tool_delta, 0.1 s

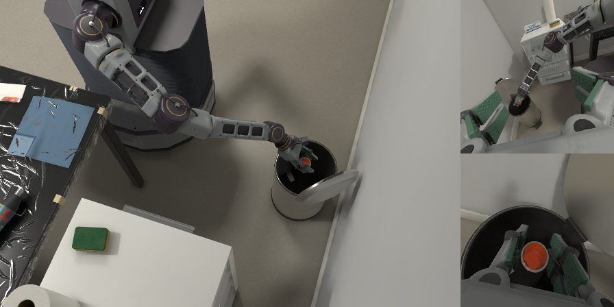R 237 1733 710, 64 73 -24, -35 0 -94, 42. L -38 1224 1149, -13 41 -90, -98 8 17, 112. Camera 2119, -4 92 40, 100 4 0

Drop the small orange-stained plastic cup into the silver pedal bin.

R485502521499501500495 L500500500500500500500
